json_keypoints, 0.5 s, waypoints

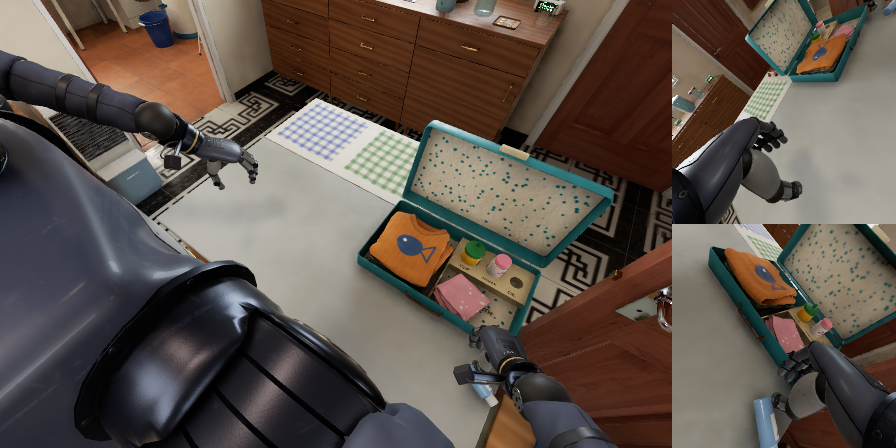R 377 -422 68, 0 0 -100, 92 39 0, 24, tips 15 27 124, 21 66 126, 4 67 125, -12 67 122, -27 69 110. L 377 256 202, 0 0 -100, -80 59 0, 61, tips 15 -9 125, 21 -85 125, 4 -86 126, -12 -85 122, -27 -88 109. Base. Camera 87 -258 765, 47 33 -82, 57 -82 -1
{"right": {"points": [377.6, -422.1, 187.6, 356.9, -430.7, 67.7, 397.4, -413.7, 67.5], "thumb": [14.6, 27.5, 124.1], "index": [21.0, 66.2, 125.6], "middle": [3.7, 66.5, 125.3], "ring": [-12.5, 66.9, 121.6], "little": [-27.4, 69.1, 109.6]}, "left": {"points": [377.1, 255.7, 322.5, 344.7, 280.4, 202.5, 410.3, 232.0, 202.5], "thumb": [14.9, -8.8, 124.8], "index": [21.3, -85.0, 125.5], "middle": [3.6, -85.6, 125.6], "ring": [-12.5, -85.5, 122.0], "little": [-27.0, -87.8, 108.8]}, "base": [0.0, 0.0, 0.000]}

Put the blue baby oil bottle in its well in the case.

{"right": {"points": [377.3, -425.5, 230.7, 349.1, -437.2, 110.8, 404.5, -413.9, 110.6], "thumb": [14.5, 17.9, 124.1], "index": [21.0, 75.7, 125.6], "middle": [3.7, 75.8, 125.4], "ring": [-12.5, 76.3, 121.6], "little": [-27.5, 78.4, 109.7]}, "left": {"points": [376.9, 256.2, 322.5, 344.4, 280.9, 202.5, 410.1, 232.3, 202.5], "thumb": [14.9, -8.5, 124.7], "index": [21.3, -84.9, 125.5], "middle": [3.7, -85.8, 125.7], "ring": [-12.4, -85.3, 122.0], "little": [-27.0, -86.8, 108.8]}, "base": [0.0, 0.0, 0.001]}
